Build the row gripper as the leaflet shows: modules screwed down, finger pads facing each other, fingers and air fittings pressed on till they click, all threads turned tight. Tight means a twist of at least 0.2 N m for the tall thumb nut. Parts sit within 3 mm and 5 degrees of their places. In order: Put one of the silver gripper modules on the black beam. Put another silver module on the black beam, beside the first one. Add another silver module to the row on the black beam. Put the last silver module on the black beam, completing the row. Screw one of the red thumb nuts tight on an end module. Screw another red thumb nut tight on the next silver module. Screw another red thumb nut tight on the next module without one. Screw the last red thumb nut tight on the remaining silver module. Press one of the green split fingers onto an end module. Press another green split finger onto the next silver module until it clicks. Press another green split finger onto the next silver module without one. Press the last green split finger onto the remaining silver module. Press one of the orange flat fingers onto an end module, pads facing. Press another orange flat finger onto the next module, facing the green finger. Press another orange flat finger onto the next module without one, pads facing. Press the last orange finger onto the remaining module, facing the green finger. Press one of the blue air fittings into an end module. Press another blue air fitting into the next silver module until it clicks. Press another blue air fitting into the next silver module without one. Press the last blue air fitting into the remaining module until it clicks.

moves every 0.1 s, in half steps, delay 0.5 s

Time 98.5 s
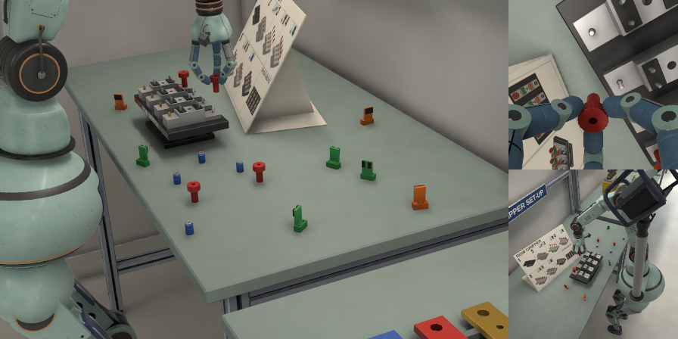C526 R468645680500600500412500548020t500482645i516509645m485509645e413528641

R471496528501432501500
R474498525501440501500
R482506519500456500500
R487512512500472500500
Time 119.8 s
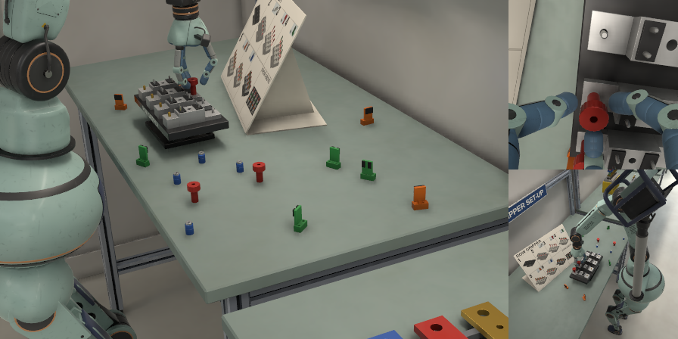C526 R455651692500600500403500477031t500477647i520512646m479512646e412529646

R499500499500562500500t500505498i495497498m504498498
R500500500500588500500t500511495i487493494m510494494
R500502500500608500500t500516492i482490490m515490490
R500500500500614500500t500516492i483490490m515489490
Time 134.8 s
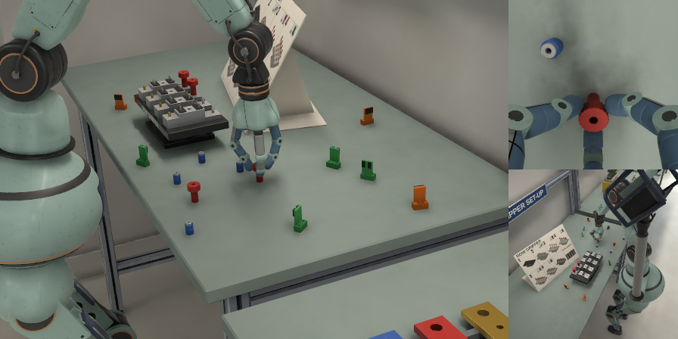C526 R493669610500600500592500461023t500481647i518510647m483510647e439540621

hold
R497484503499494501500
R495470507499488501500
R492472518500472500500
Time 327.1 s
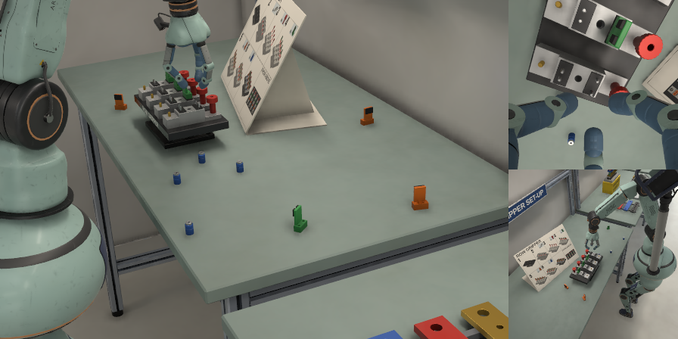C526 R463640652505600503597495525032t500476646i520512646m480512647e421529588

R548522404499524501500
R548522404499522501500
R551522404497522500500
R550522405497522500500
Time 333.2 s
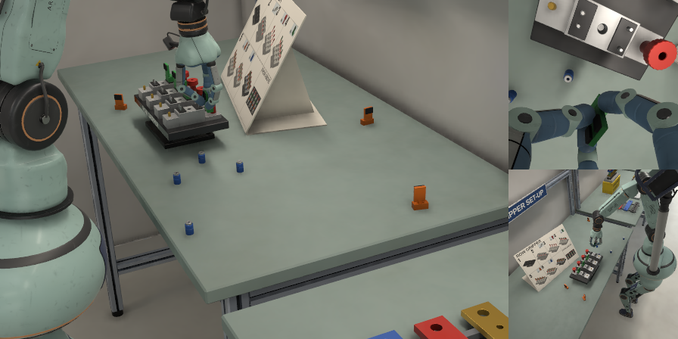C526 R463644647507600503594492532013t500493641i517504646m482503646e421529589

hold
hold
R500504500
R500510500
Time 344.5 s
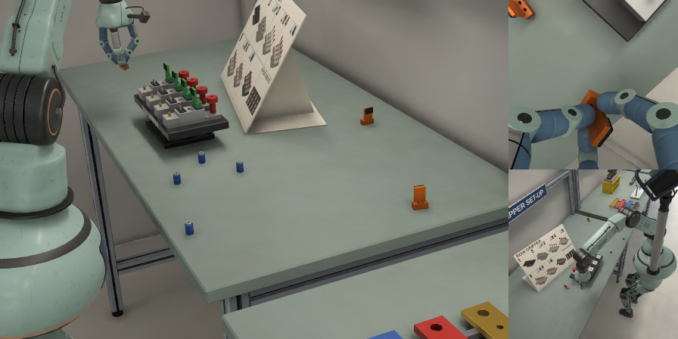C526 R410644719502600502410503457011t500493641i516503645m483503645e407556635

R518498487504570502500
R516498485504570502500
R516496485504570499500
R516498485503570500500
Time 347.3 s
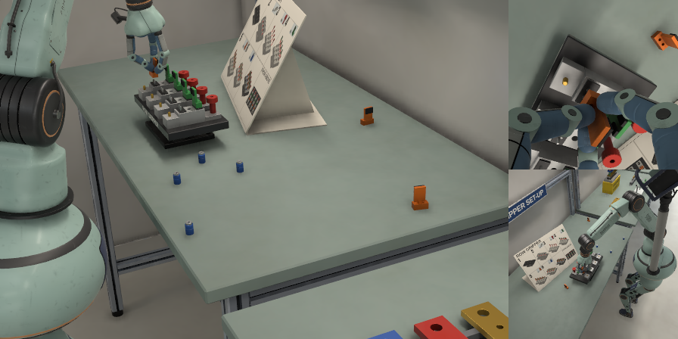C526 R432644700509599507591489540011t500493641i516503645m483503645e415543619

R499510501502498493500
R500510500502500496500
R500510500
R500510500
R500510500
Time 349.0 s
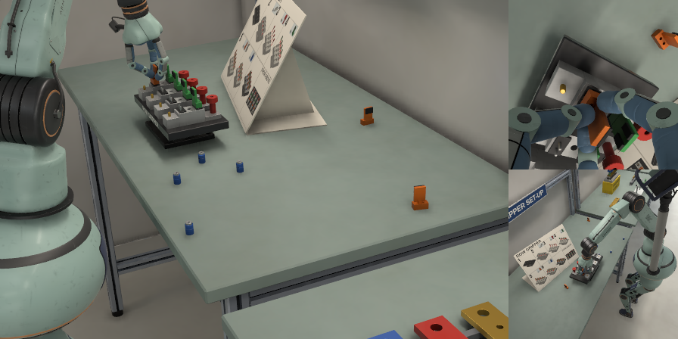C526 R432648700515598510590483540014t500492641i518503645m482504645e414543620

R499500499494500508500t500492503i501504501
R497500500491500516500t500495502i501503501
R496500498488500519500m500502500
R496500498488502519500t500503501i495499500m504499500
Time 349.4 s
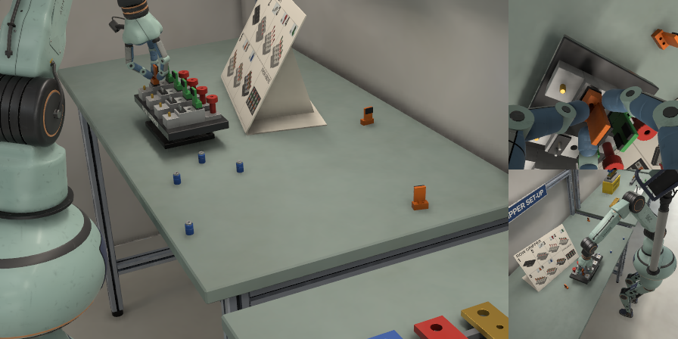C526 R432648700515598510590483540023t500485643i520507645m480507645e414543620

R497500500492502512500
Rt500504500i495498500
R500500500t500505500i498499500m500501500
Rt500505500i500500499
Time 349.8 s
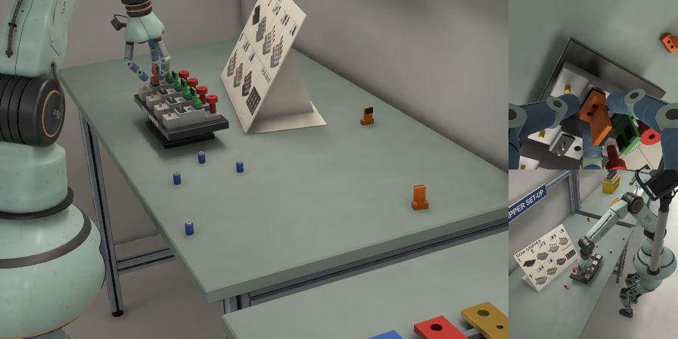C526 R431648700505600503591494541031t500477646i521511647m479511646e416545622

Rt500505500i500500499
Rt500505500
Rt500505500
Rt500505500
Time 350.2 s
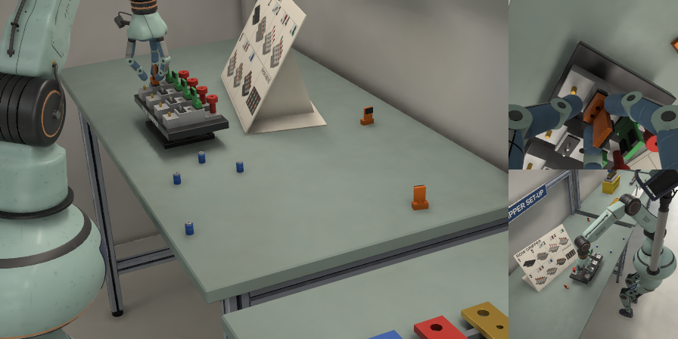C526 R431648700500600500592500540024t500482646i518510647m482510647e417547623

Rt500505500
Rt500505500
Rt500505500
Rt500502498i495498498m504497498
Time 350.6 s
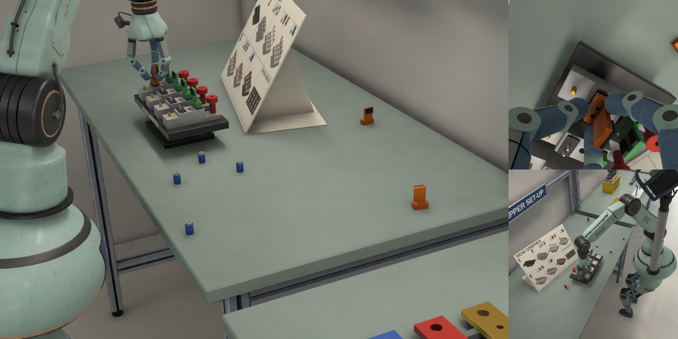C526 R431648700500600500592500540021t500488647i518510646m481511646e417547623

Rt500504496i491495496m508495496
Rm508495496
Rt500504498i490495496m510495496
Rt500504499i489495496m510495496
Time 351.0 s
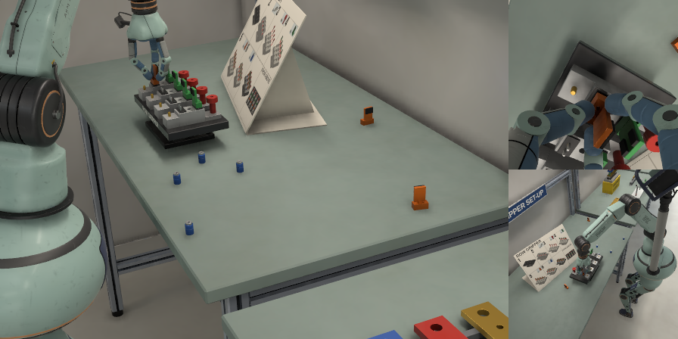C526 R431648700500600500592500540017t500494647i518510646m481511646e417547623

Ri488495495m511495496
Rt500504498i487494494m512494495
Rt500505497i486494493m514494494
R499506499i485493492m515493493
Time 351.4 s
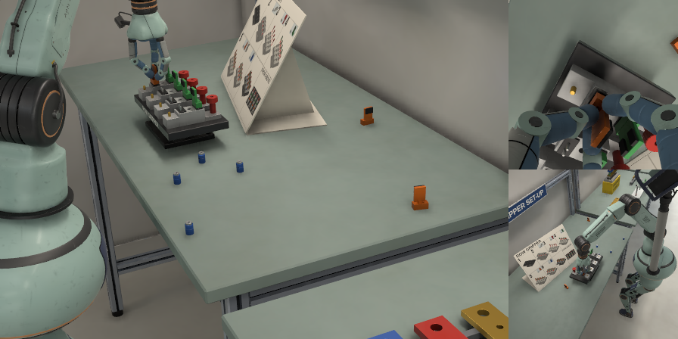C526 R431648700500600500592500540011t500497643i517508646m483509645e417547623

R499512499t500506496i483493491m516493492
R499516499t500506496i482492491m517492491
R499520499t500507496i481492490m518492491
Rt500507496m519491490
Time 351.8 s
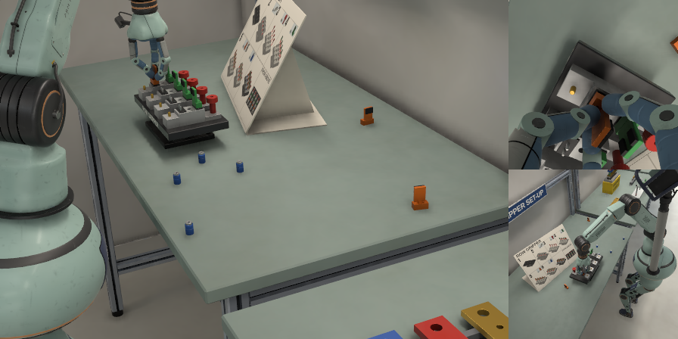C526 R431648700500600500592500540010t500499644i517508646m483508646e417547623

R496520498t500508495m518491490
hold
hold
R499522499
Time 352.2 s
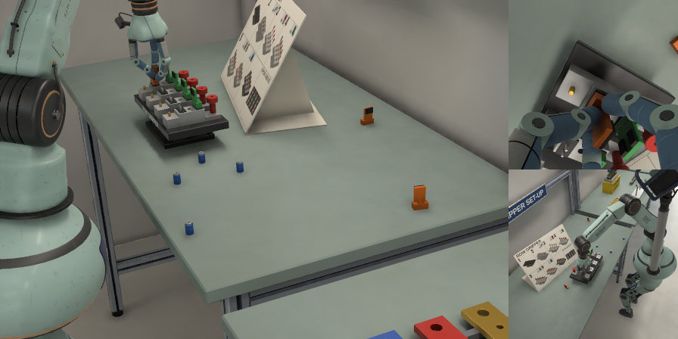C526 R431648700500600501592499540010t500499643i517507646m483508646e417547624

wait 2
R499504501499500501500
R497508500
R497504497
R497500497
R499498499
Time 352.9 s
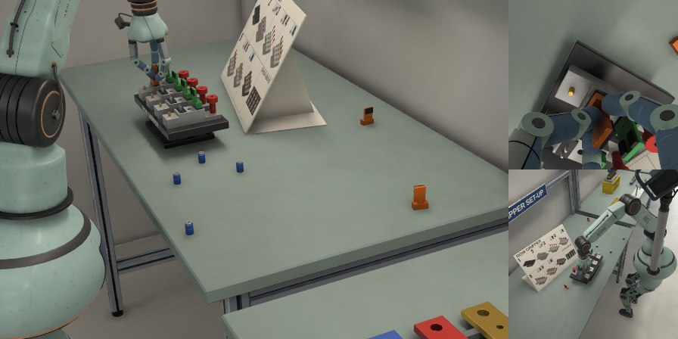C526 R431648700501600501592499540010t500499643i517508646m483508645e417547624

R499496499499500501500
hold
R499496499i481491489
hold
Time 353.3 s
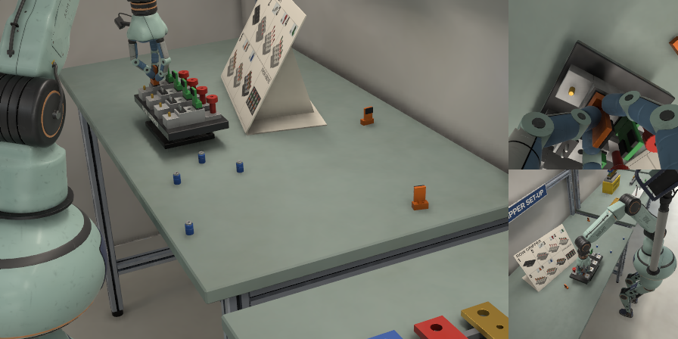C526 R431648700501600501592499540010t500499643i517508646m483508646e417546623

hold
R499492499
R499490499
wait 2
Rt500504498i490495496m509495496
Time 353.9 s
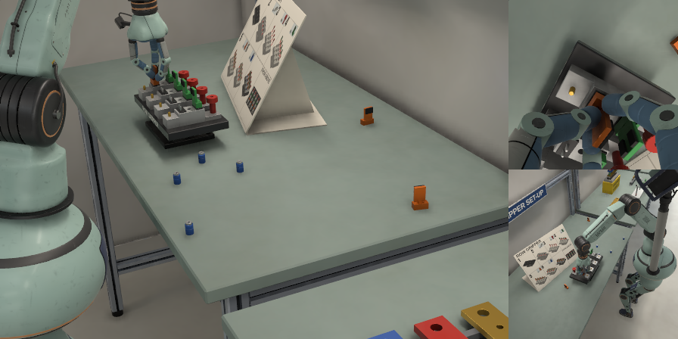C526 R431648700500600500592500540010t500499643i517508646m483508646e417547623

R499492499t500500499i499500500m500499500
R499494499t500498500i502501500m498501500
Rt500496500i504502500m496503500
Rt500483502i508505499m492506500
Rt500482503i507506500
Rt500485502i502503500m498502500
Rt500492501i497500500m503499500
R500496500t500496501i496498500
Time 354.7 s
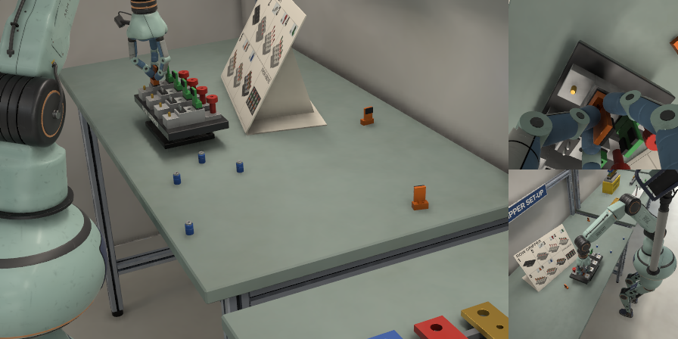C526 R431647700500600500592500540014t500497643i519509647m481509646e417546623

R500480500
R501460499500498500500
R512438489500496500500
R526428475500494500500
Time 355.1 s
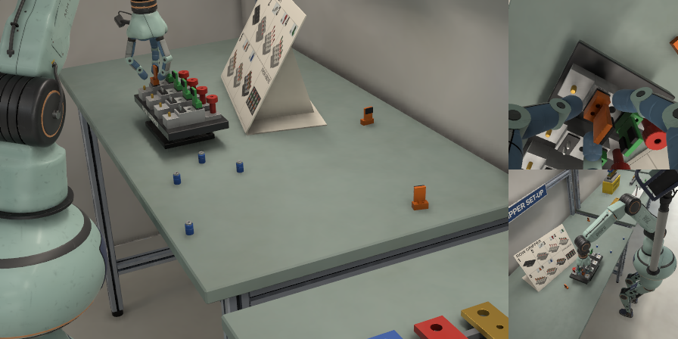C526 R431647700500600500592500540034t500479646i523513646m476513646e417546623

R547442456499488501500
R566468439499482501500t500499500
R576496429499478499500
R579512427499478499500
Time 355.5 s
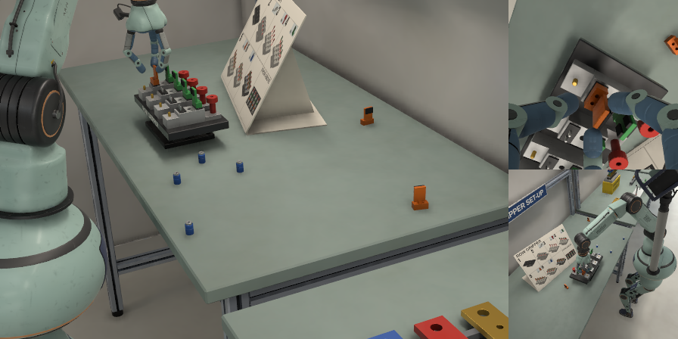C526 R432639699500600500591500541031t500477647i521512646m479512646e417544620

R579518427499478499500
R581518426500478500500
R582518424500478500500
R581518423499478499500
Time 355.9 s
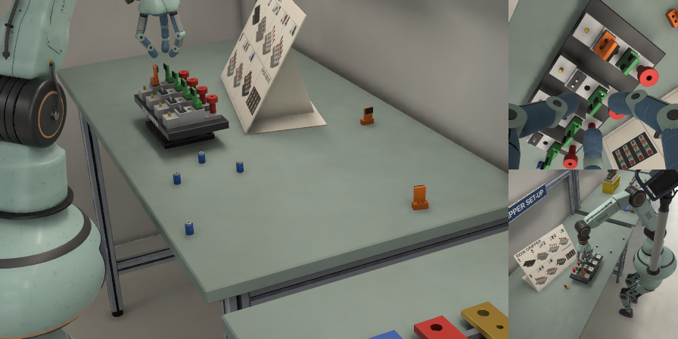C526 R445631687500600500585500552032t500476647i521512646m479512646e420538610

R581518426499478499500
R579520427499478499500
R581520426499478499500
R580520424499478499500
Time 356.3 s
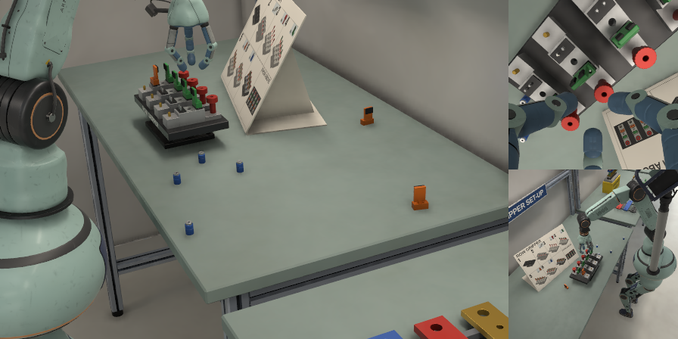C526 R462635670499600501576500566032t500476647i521512646m479512646e425535602

R580518424499478499500
R581518423499478499500
R581518426499478499500
R581520426499478499500
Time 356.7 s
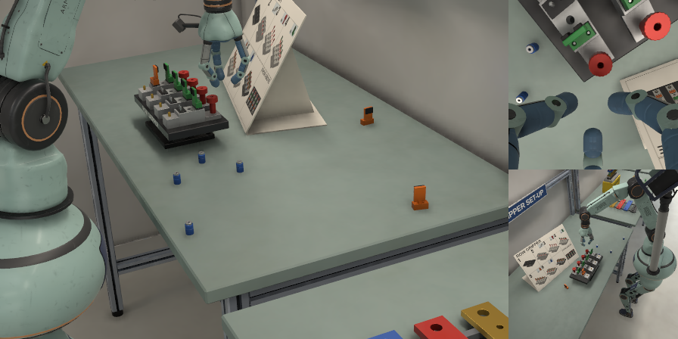C526 R480639654500600500563500577032t500476647i521512646m479512646e431535596

R581520426499478499500
R581518426499478499500
R580520424499478499500
R578520425499478499500
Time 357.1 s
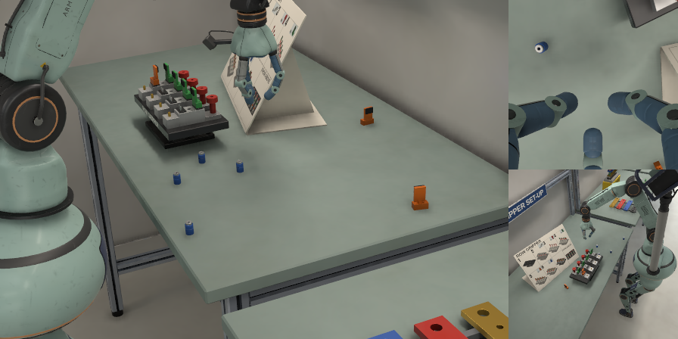C526 R498643638500600500550500587032t500476647i521511646m479512646e439537592

R579518427499478499500
R582520424499478499500
R581520423499478499500
R580520424499478499500
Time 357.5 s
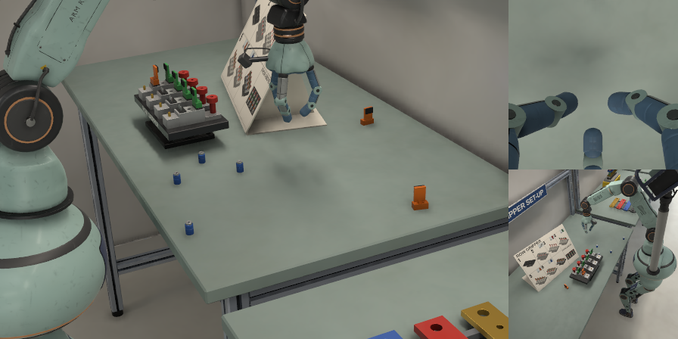C526 R515648621499600500534500594032t500476647i521511646m479512646e448542588

R579518427500478497500
R581520426499480499500
R580520424499480499500
R580520424499478499500
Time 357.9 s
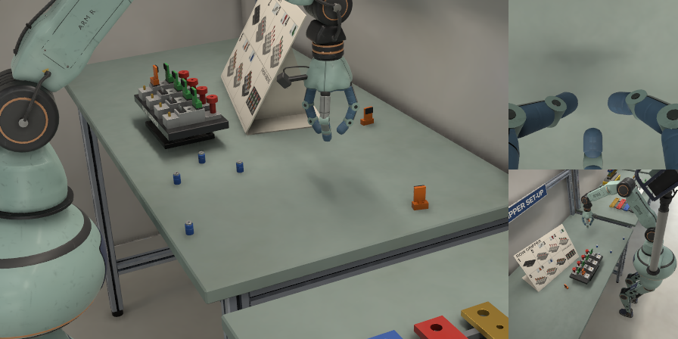C526 R533652605499600500518500598032t500476647i521511646m479512646e459550583

R578518428500478497500
R569518436500482497500
R553518451499486499500
R535516467499490499500
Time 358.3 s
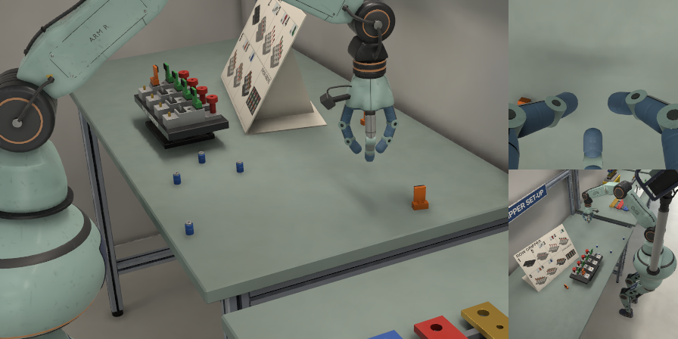C526 R550656589499600500502500600032t500476647i521511646m479512646e471561577

R516510485
hold
hold
R500498500
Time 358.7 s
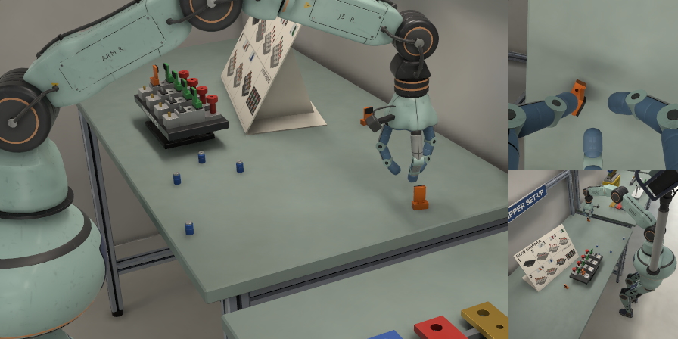C526 R565660575500600500488500599032t500476647i521511646m479512646e481577570

hold
hold
R501516501500498500500
R504530502
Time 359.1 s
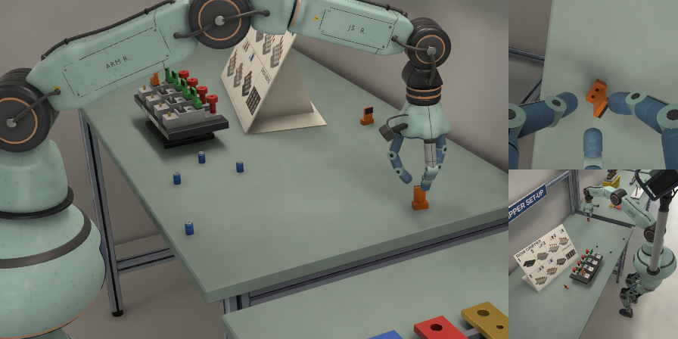C526 R567661573500600500486500599032t500476647i521511646m479512646e482580569

R504536502
R501534501t500505500i496498500m504498500
R499532501m508496500
R500526500t500505500i496498500
R500516500t500505500i498499500m499501500
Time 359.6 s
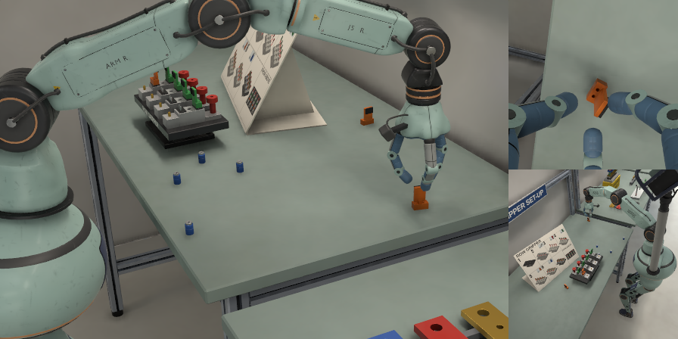C526 R567663573500600500485500599032t500476647i521511646m479512646e483582569

Rt500503500i499500500m501500500
Rt500503499i494498498m505498498
R500502500t500505497i489495495m511494495
Rt500509495i485492492m516492492
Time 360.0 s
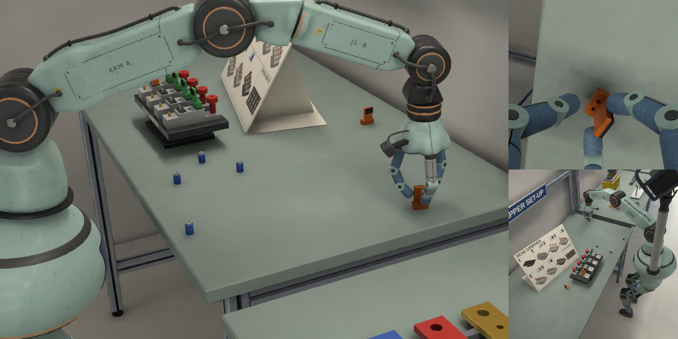C526 R568670573500600500485500599025t500480647i518510647m483510647e484585569

Rt500509495i484492491m517492491
Ri484494492
Rt500502499
hold
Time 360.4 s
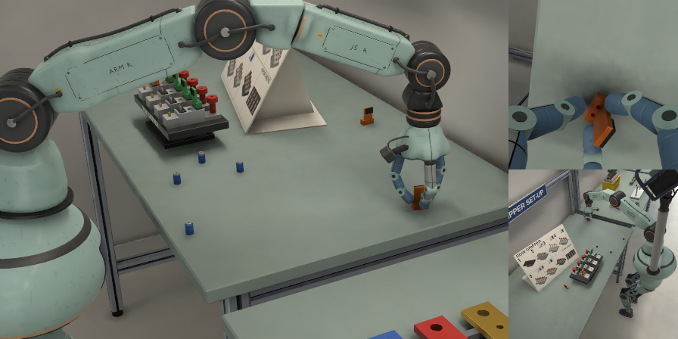C526 R568672573500600500485500599021t500484646i518509647m483509647e484585569

hold
hold
R497484503
R490468509500502500500
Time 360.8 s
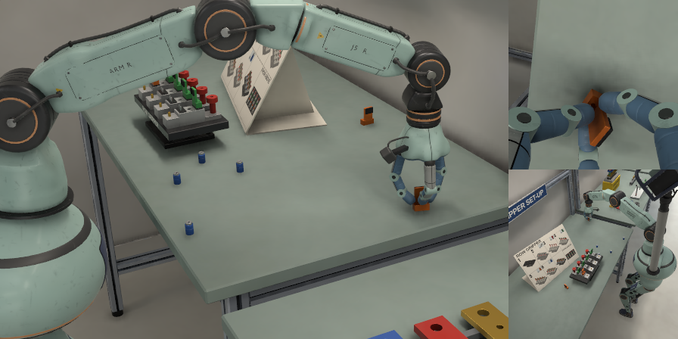C526 R568672573500600500485500599011t500493641i517504645m484503645e484585569

R470468527500508500500
R449474545501514499500
R431476561501520499500
R422474569501522499500
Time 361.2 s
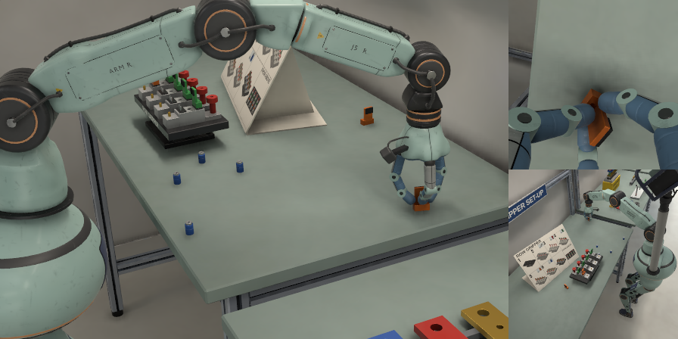C526 R568671573500600500485500599012t500493641i517504645m484503645e484584569

R418474570501524499500
R416474571503524500500
R416472571503524500500
R419472572503522500500
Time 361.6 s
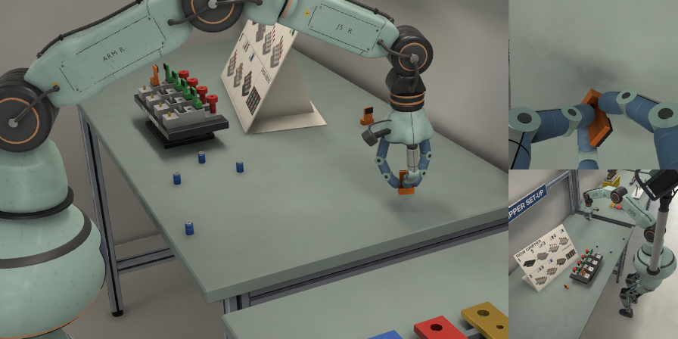C526 R557665582502600500495500600012t500493641i517504645m484503645e477569574

R418474573503522500500
R418474573503524500500
R419474572503524500500
R416474571501524501500
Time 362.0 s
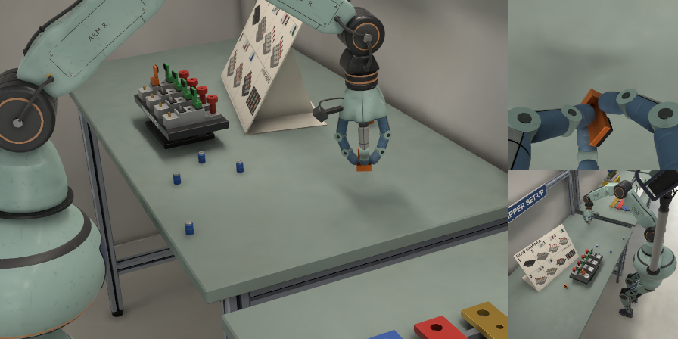C526 R539659598503600501513498599012t500493641i517504645m484503645e464553580

R418474573503522500500
R418474573503522500500
R418474573503524500500
R418474573503524500500
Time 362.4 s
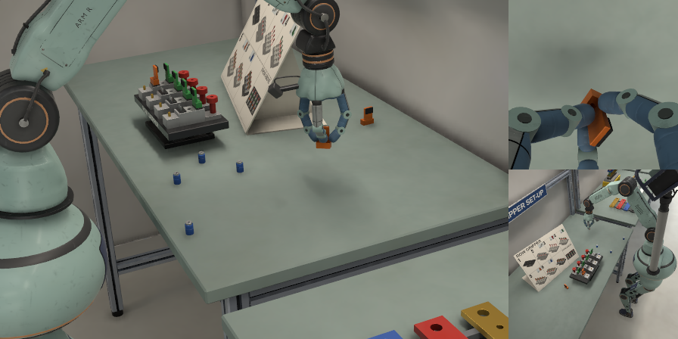C526 R521653613505600502530497595012t500493641i517504645m484503645e451543585

R419474572503522500500
R418474570504522502500
R418474573504524502500
R418474573503524500500
